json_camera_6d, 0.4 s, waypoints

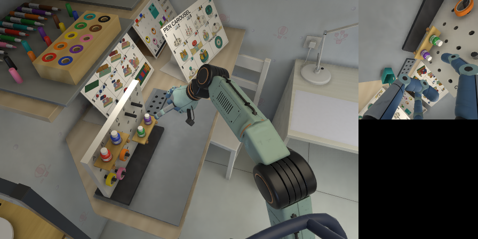R -35 -33 962, -53 36 77, -78 -57 -28, 85, tips 0 27 99, 53 31 147, -54 31 147. Camera 938, -4 -62 -78
{"arm": {"position": [-0.035, -0.033, 0.962], "rotation": [-0.336, 0.744, -0.577, -0.777, -0.565, -0.276], "gripper": 0.085, "thumb": [0.000, 0.027, 0.099], "index": [0.053, 0.031, 0.147], "middle": [-0.054, 0.031, 0.147]}}

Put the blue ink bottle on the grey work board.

{"arm": {"position": [-0.117, 0.008, 0.824], "rotation": [-0.325, 0.746, -0.581, -0.791, -0.551, -0.265], "gripper": 0.085, "thumb": [0.000, 0.027, 0.100], "index": [0.053, 0.031, 0.147], "middle": [-0.054, 0.030, 0.147]}}
